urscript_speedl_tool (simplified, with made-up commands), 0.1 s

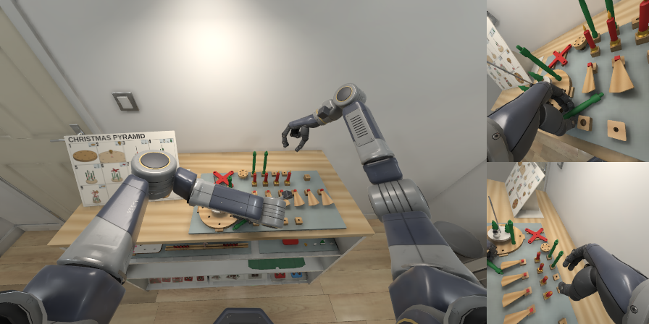R 190 381 515, -14 98 -16, -74 0 68, 32, tips 14 24 124, 24 70 125, 7 70 125, -10 40 66, -21 39 59. L 14 580 320, -1 100 0, 60 0 -80, 18, tips 15 -30 124, 24 -64 125, 6 -63 125, -10 -40 66, -22 -39 60. Base. Camera 613, 0 67 74, 100 0 0

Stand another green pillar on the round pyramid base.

right: speedl(in_tool([0.000, 0.000, 0.000, 0.00, 0.00, 0.00]), a=5)
right: rq_move(171)
right: set_thumb([0.000, 0.000, 0.000])
right: set_index([0.000, 0.000, 0.000])
right: set_middle([0.000, 0.000, 0.000])
right: set_ring([0.000, 0.000, 0.000])
right: set_little([0.000, 0.000, 0.000])
left: speedl(in_tool([-0.002, 0.003, 0.001, 0.00, 0.00, 0.00]), a=5)
left: rq_move(215)
left: set_thumb([-0.002, -0.029, -0.005])
left: set_index([0.000, 0.011, 0.001])
left: set_middle([0.000, 0.019, -0.005])
left: set_ring([0.000, 0.000, 0.000])
left: set_little([0.000, 0.000, 0.000])
set_base([0.000, 0.000, 0.00])
